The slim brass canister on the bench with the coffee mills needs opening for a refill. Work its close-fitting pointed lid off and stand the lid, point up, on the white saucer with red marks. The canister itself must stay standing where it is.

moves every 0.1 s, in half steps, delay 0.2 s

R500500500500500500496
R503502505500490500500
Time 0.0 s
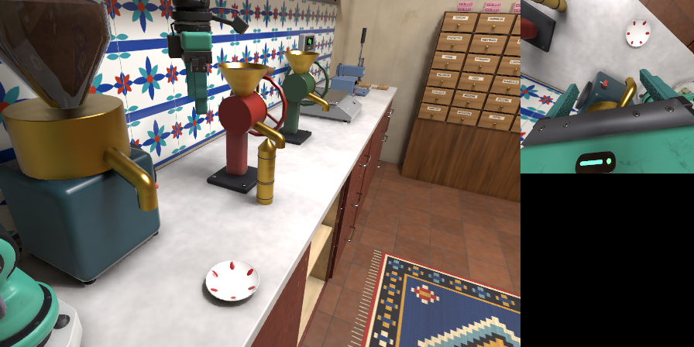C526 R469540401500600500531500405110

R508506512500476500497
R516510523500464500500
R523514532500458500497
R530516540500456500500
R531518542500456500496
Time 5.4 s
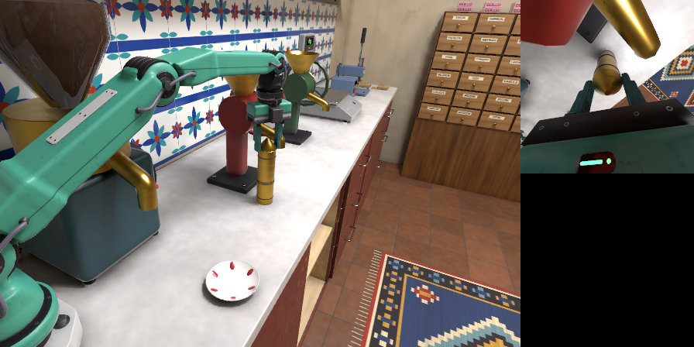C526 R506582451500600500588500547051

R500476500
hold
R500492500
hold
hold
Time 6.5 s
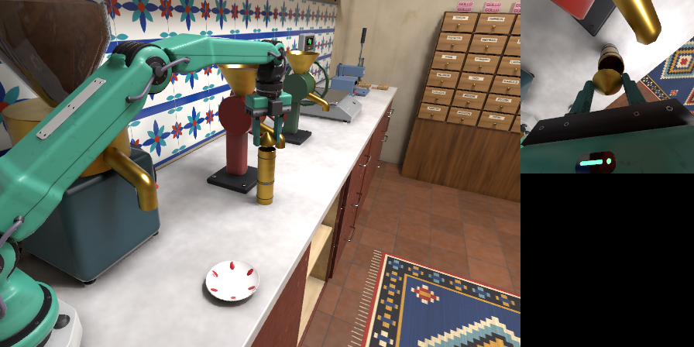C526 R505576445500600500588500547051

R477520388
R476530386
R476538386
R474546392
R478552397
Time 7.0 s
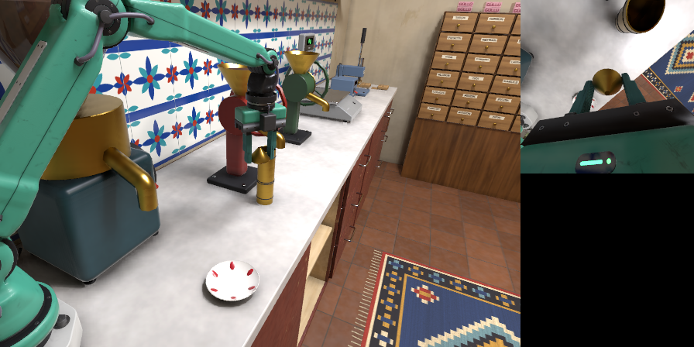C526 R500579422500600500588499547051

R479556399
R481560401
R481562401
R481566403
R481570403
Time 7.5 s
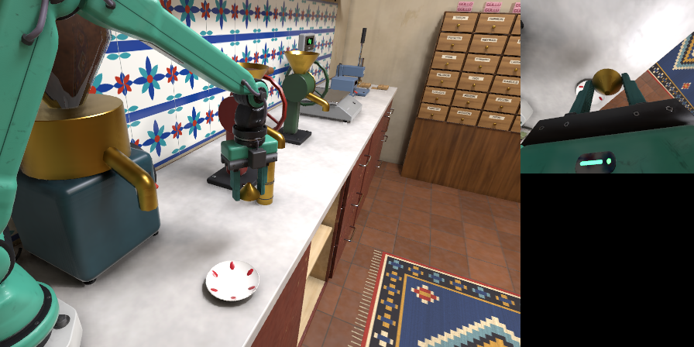C526 R495591398500600500588500547051

R482572407
R483572414
R486566429
R490558443
R495546460
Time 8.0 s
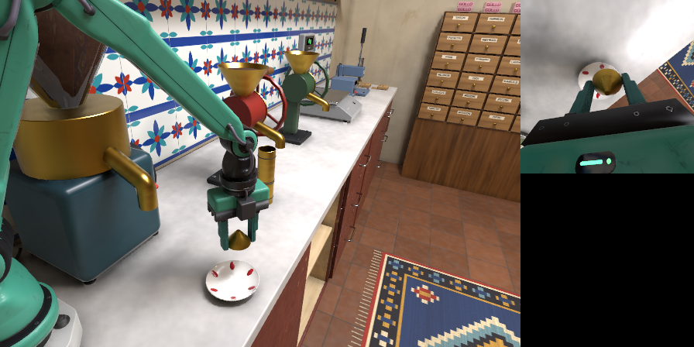C526 R491607377500600500588500547051

R496534477
R498520489
R499510496
hold
hold
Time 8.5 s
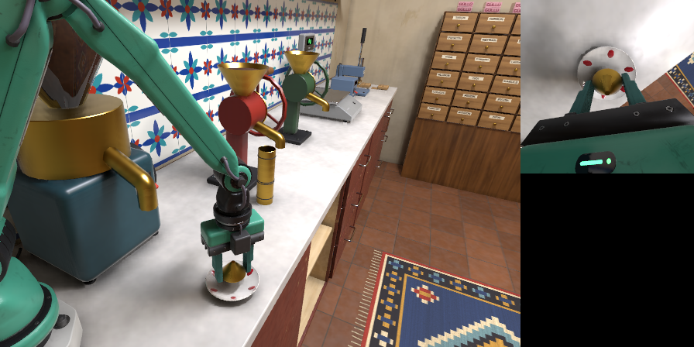C526 R489617368500600500588500547051

R500510500
R498518498
R498522498
R500520500
R500514500
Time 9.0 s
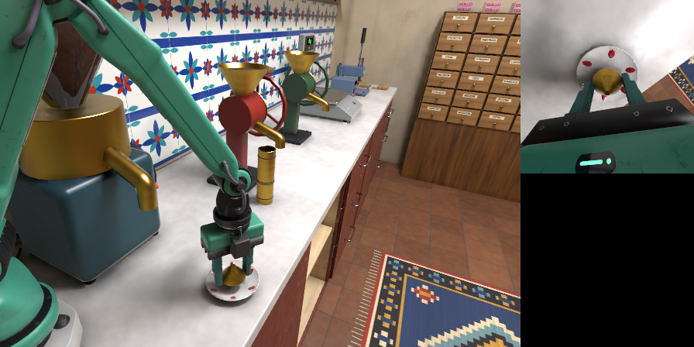C526 R489619368500600500588500547051

R500508502500500500504
hold
R498500502
R498488500
R500472500500500500520
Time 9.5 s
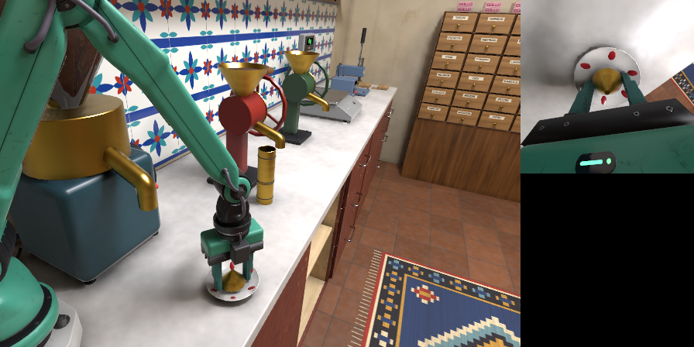C526 R489622368500600500588500547053

R500448498
R501428496500500500519
R500410498
R500404500500500500518
R500416500
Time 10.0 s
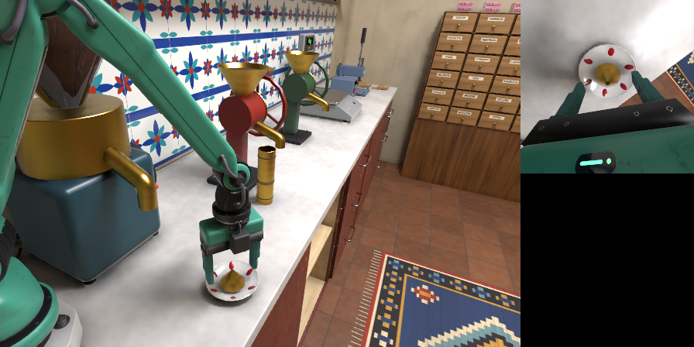C526 R489614367500600500588500547092

R500436500
R500464502
R500484502
hold
R500500500
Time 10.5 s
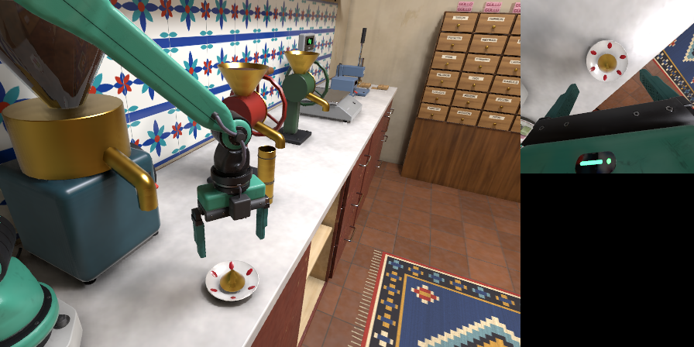C526 R489597367500600500588500547110

hold
hold
hold
hold
hold
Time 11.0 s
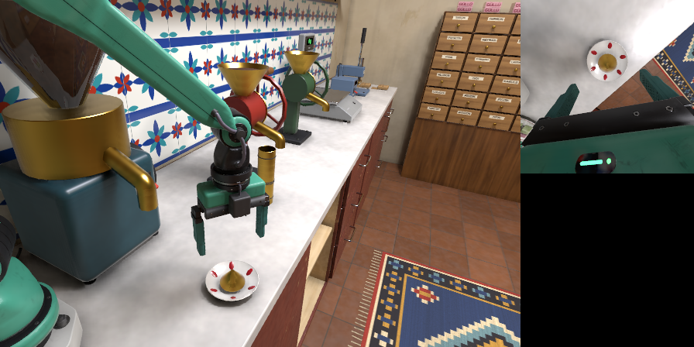C526 R489597368500600500588500547110

hold
hold
hold
hold
hold
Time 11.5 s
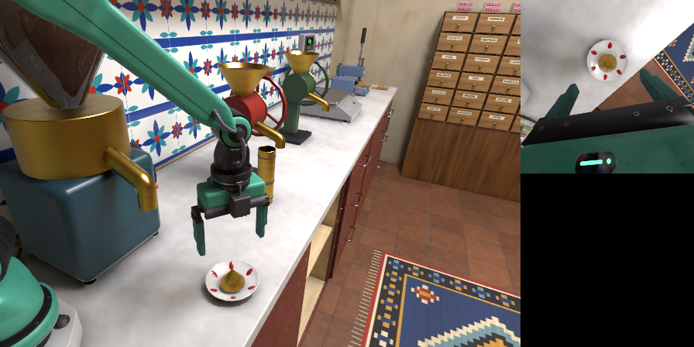C526 R489597368500600500588500547110

done
